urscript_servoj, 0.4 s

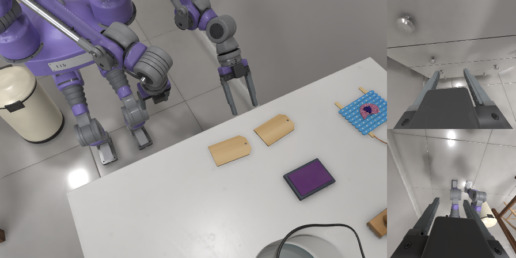R joints -34 34 112 4 96 34, 359 151 709, -32 -1 -95, 0 -100 1, 60. L joints 28 24 138 33 45 -42, 489 392 688, 67 0 -74, 0 -100 0, 60. Torso joints 155. Camera 908 40 1435, -48 20 -85, 44 90 -4
servoj([-0.5939, 0.6018, 1.9524, 0.0688, 1.6819, 0.5983]) # right
rq_move(63) # right
servoj([0.4956, 0.4240, 2.4130, 0.5687, 0.7852, -0.7372]) # left
rq_move(62) # left
set_torso([0.155])

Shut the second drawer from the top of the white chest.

halt
